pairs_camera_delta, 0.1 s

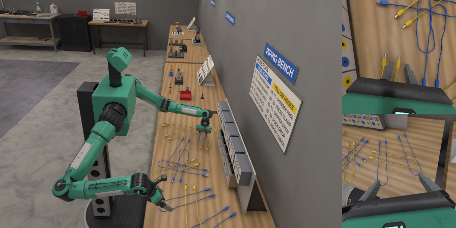R -27 419 1215, 53 57 63, 43 46 -78, 110. L 232 206 1898, -18 98 11, -94 -21 29, 33. Base. Camera 1184, 3 -87 -50

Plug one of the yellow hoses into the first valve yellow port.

R: position x=+0 y=+0 z=+0 | L: position x=+0 y=+5 z=+3 | base forward=+0 left=+0 turn_left=+0.0
